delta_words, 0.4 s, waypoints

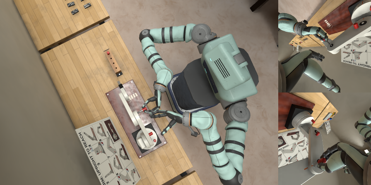R 33 1010 62, -87 0 -50, 50 0 -87, 10, tips 12 27 104, 18 51 105, 3 49 105. L 83 880 -14, -88 0 -47, 40 -53 -74, 81, tips 13 11 103, 18 -89 104, 3 -90 105. Base. Camera 2055, 0 99 14, 100 0 0

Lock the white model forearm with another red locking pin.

R left 8 near 5 close 10t501504499i500497499m500500500 L right 0 tipaway 0t500500500i500501500m500500500 B500500500
